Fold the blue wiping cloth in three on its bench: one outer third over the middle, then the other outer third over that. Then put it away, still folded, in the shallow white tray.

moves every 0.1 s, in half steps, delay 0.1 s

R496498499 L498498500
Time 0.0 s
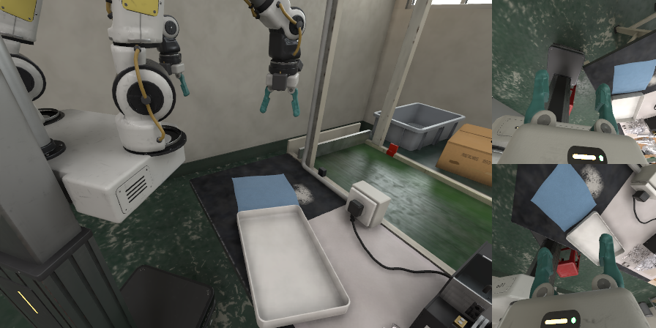C532 R522553400500600500595500469072e461461369 L438557458500600500595500469072e388466412

R498504498 L496504499
R498518498e500518500 L496518497e500518500
R498534498e500536500 L496536497e500536500
R496546499e500548500 L498548498e500548500
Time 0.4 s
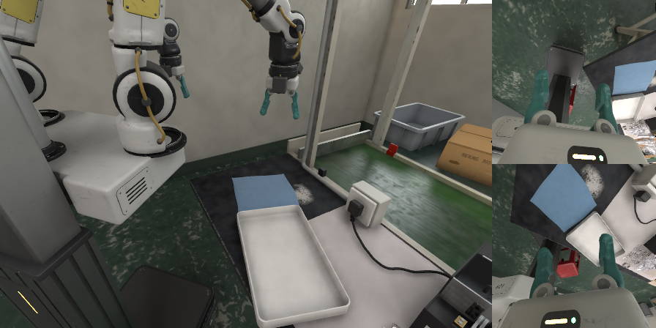C532 R522556400500600500595500469072e462461369 L438560458500600500595500469072e388467412

R496550499e502546500 L498550500e502546502
R496550499e504546501 L498550500e502546502
R498538498e498544500 L498538500e498542498
R498520498e492536497 L496522499e495534495
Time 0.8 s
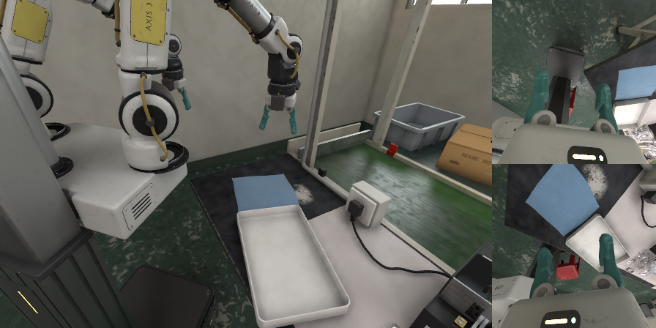C532 R521566400500600500595500469072e462471369 L438570458500600500595500469072e388477412

hold
hold
L498498498
hold
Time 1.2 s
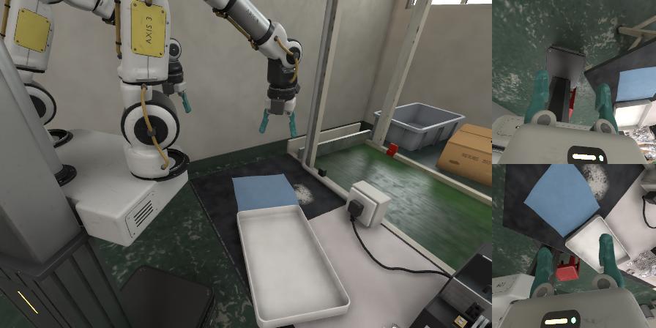C532 R521567400500600500595500469072e461476368 L438572458500600500595500469072e387481412

R498500500
R498502502500504500460 L500502498500500500460
R501512508500516500460 L512510490500500500460
R503524517500532500460 L525520482500502500460
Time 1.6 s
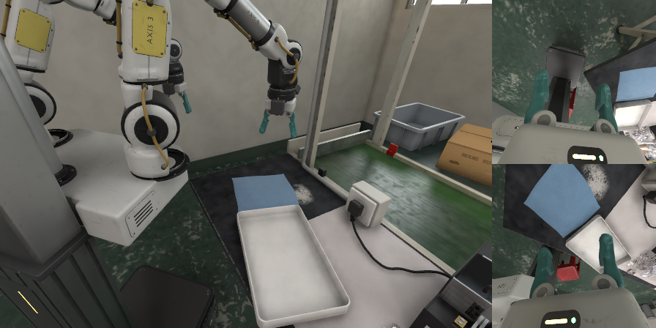C532 R522568400500600500594500467072e462476369 L439573457500600500595500469072e388481412

R508534524500546500500 L537530476
R511540530500554498500 L545536473500502498464
R511542532500558498474 L548538470500504498500
R509544532502558498500 L548538470
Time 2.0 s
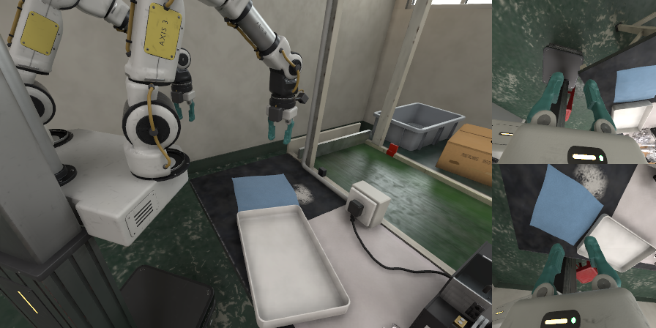C532 R524576405500600499579500438032e468477372 L447579453500600500595500468032e393484413

R509544532502558498500 L546540469500502500500
R509542532502558498500 L546540469500504498500
R511542532500560498500 L546540469
R511544532500560500500 L548538470
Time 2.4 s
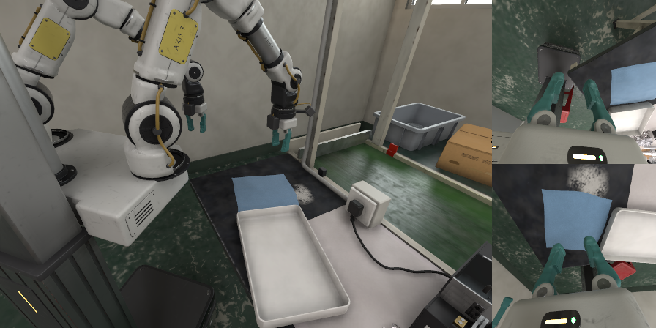C532 R526585412500600500547500412029e476481378 L457588447500600500594500466030e401489415

R511544532500560498500 L548538470500502500500
R511544532500558498500 L548538470500504500500
R508544534502558498500 L548538470
R509542532502558498500 L548538470500504498500
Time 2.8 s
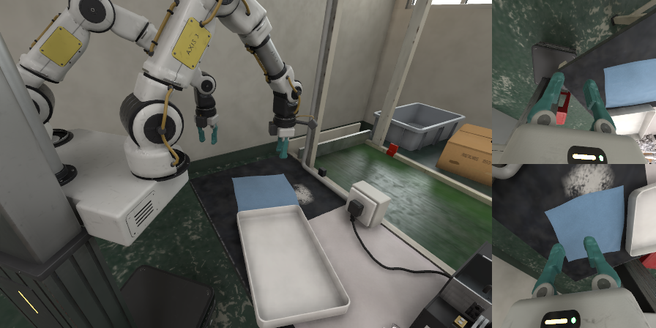C532 R529595419500600499507499400029e483487385 L467596441499600500593500464030e409496415

R511542532502558498500 L546538469
R511542532500558500500 L546540469
R511544532500558500500 L548542470500502498500
R511546532500558500500 L548544470501504496500
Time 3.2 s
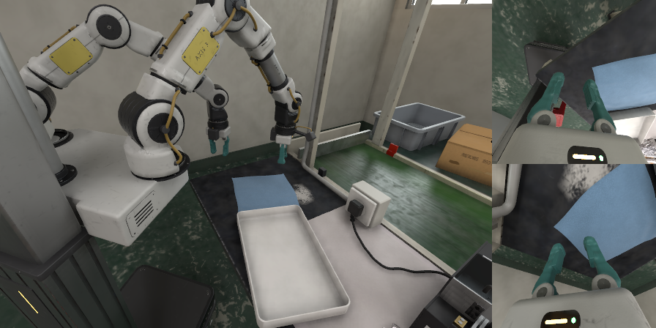C532 R531604426499600500466499406029e487494394 L478604435499600500593500463030e417504415

R509548532498558500500 L546546471501504496500
R507546530498556500500 L543546473499504496500
R506540525498548500500 L539540476
R505530519500536500500 L530530481499502496500
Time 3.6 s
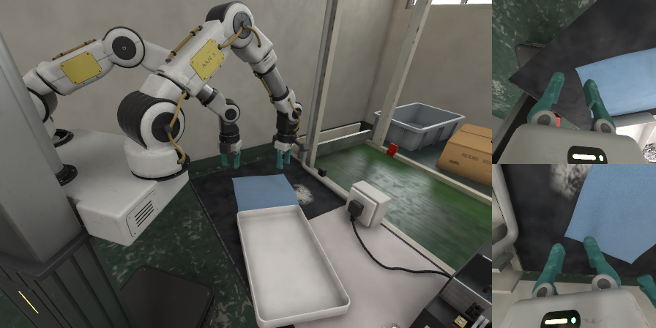C532 R534614432498600498432498427029e489503403 L487614429501600499592499460030e424515413

R502514511500520500500 L514516488
R499502504
hold
hold
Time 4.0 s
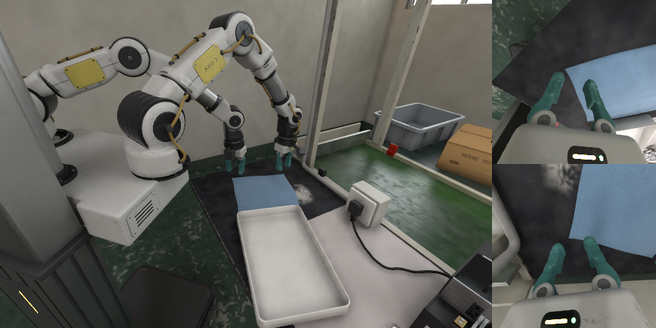C532 R534617434498600498423497436029e490507406 L490617428502600499591497459030e427520412

R498498498
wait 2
R496496497 L496496499
hold
R496496497
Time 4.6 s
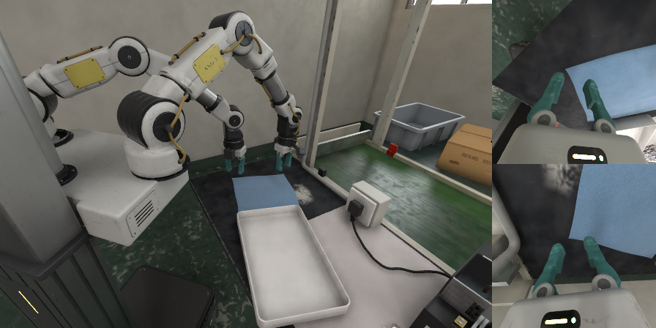C532 R534617434498600498424497436029e490507406 L490617428502600499591497459030e426520412

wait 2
R498500498 L498500498
R496518497 L499516496
R497534495500498500500 L497534493502498500500
R497538495 L497538493
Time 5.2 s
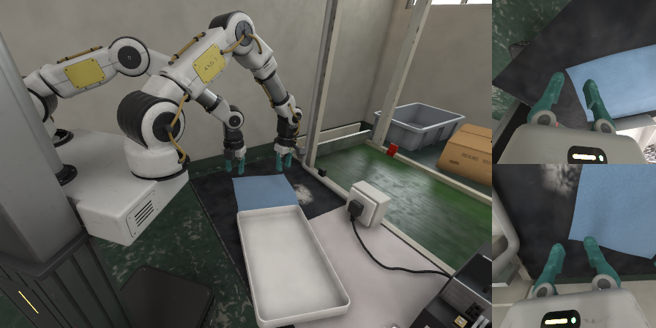C532 R534618434498600498424497436029e491508406 L490618427502600499591497459030e427520412

R497528495502498498500 L497530495
R496514497
L496504497
hold
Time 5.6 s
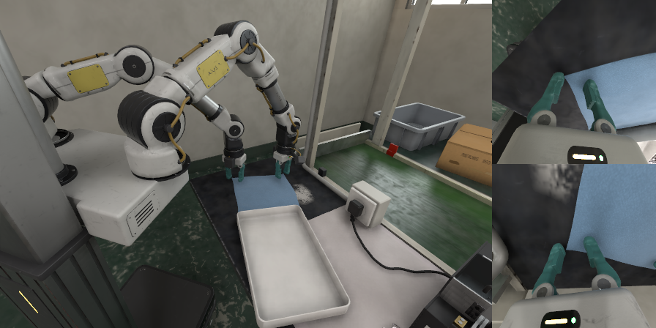C532 R534625433498600499424498434029e493512407 L490625427502600499592498460030e428524412

hold
R498498500
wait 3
R498498500
hold
hold
R498498500
R498500500 L498502500
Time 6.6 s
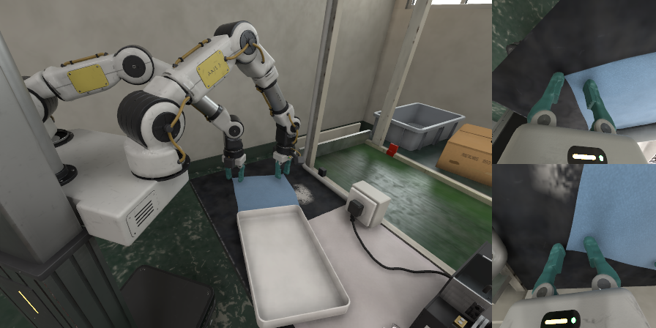C532 R534625433498600499424498435029e493512408 L490625427502600499592498460030e428525412

R498502500 L498504500
R498504500 L498506500
R498506500
hold
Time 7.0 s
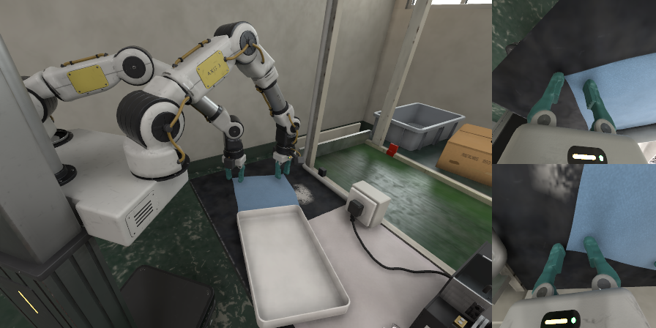C532 R534625433498600499424498435029e493512408 L490625427503600499592497460030e428525412

hold
R493506495500500500485 L505506497500500500490
R488506490 L509506493500500500490
L509508493500500500490
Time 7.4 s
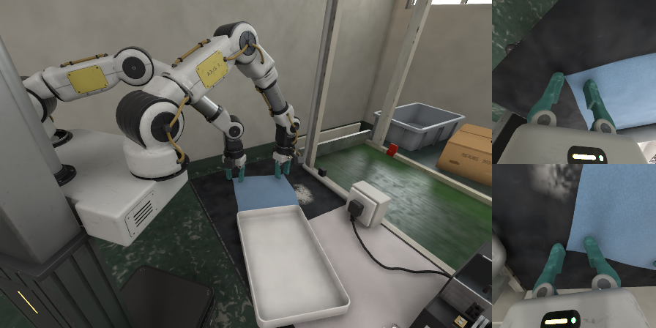C532 R533625433498600498425498434029e493512408 L490625426503600499592497460031e428525412

R493506495
hold
L496506499500500502490
hold
hold
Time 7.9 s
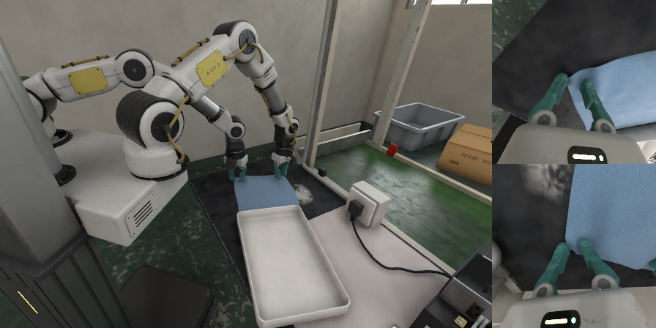C532 R532626432498600498424497434015e493512408 L492626426503600499592497460020e429527412

hold
L496506497
L496506499502500502505
L496506499502500502505
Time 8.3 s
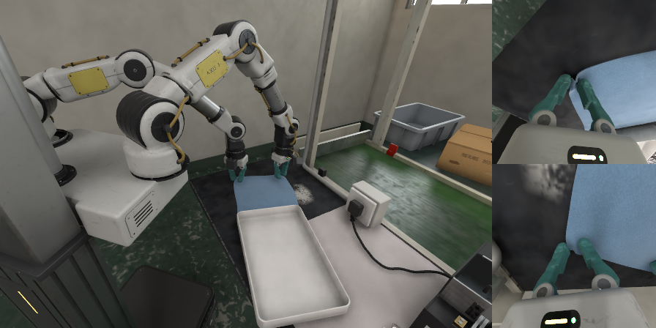C532 R532626432498600498424497435015e492512407 L492626426503600499592497460011e429527412

hold
hold
R495506495500500500493 L503506496500500500494
R490506490500500500493 L507508493500500500492
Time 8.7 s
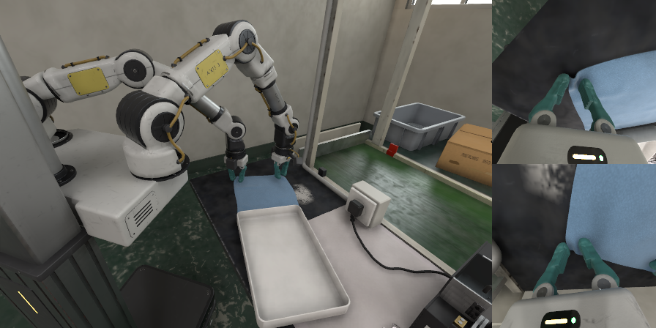C532 R532626432498600498424498434015e492512408 L492626426503600499592497460016e429527411

R490506490500500500493 L505506495500500500495
hold
R498506498500502498495
hold
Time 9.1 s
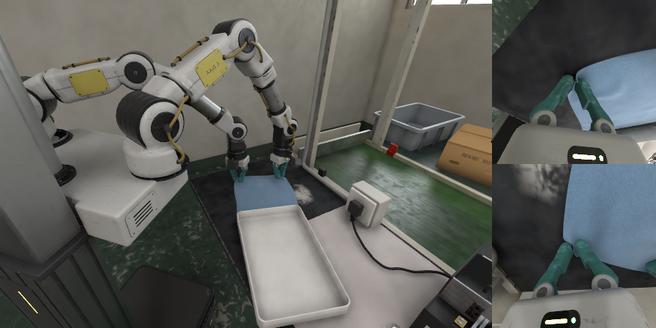C532 R531626431498600498425497434004e492511407 L493626425503600499592497460004e429528411

R498504500500500500500
hold
hold
hold
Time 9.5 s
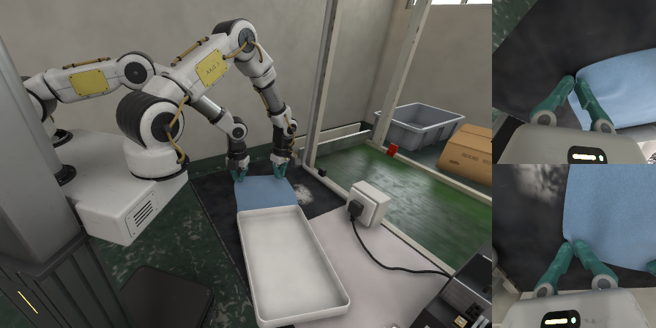C532 R531626431498600499424498435002e492511407 L493626425503600499592497460002e429528411

R498504498
hold
R498502498500496500500 L498504498502504500500
R497494493501482504500 L501494494503520496500
R495484491502464511500 L502484490505536493500
R494476487504452513500 L504476490508548487500
R494474485504446515500 L504472489509554485500
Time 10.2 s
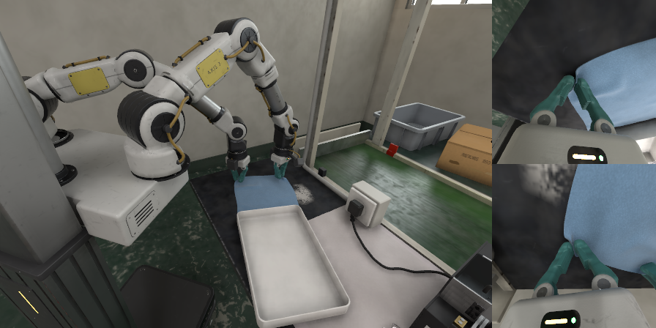C532 R531625430495600499433496426001e494510405 L494625425505600501586496449002e429526411

R494478485506444515500 L502476486510556488500
R496484485506444513500 L504484487510556488500
R497488483506444513500 L505488485510556488500
R497488481508444514500 L505488485512556488500
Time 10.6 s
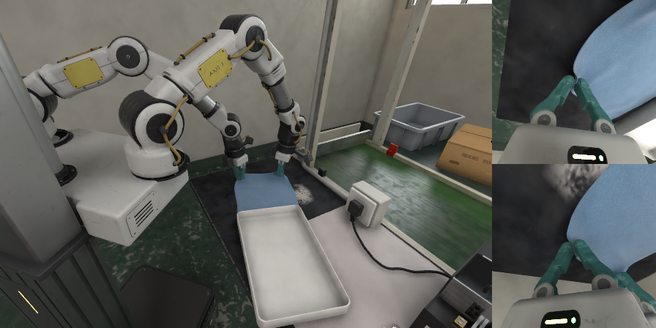C532 R530621428486599499466494406001e497508399 L495621422516599503560493420002e427519411

R499490482508444510500 L503490482512556492500
R501494480509444506500 L501494480513556496500
R499498480510442504500 L501498480512556500500
R500498478512442502500 L501500480514556502500
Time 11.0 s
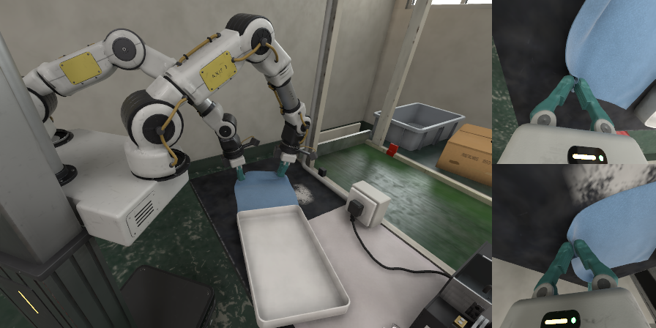C532 R530619424480598497506499400001e501508394 L496619419523597504523498403002e425516412

R502498478512442502500 L500500478514556502500
R502500476512444502500 L500502476514558502500
R502504476512444502500 L499504473512558502500
R504508474512444502500 L499506473512556502500
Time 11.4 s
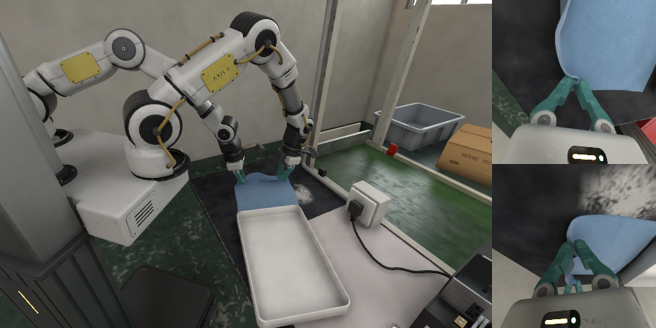C532 R531619420479598497545507411001e503507389 L497619414523597504483508402002e425517412

R505510472512442502500 L499508471514556500500
R505510468512444502500 L499510469514556500500
R506514463512448500500 L500516464512552502500
R506518463510458500500 L500518464510540502500
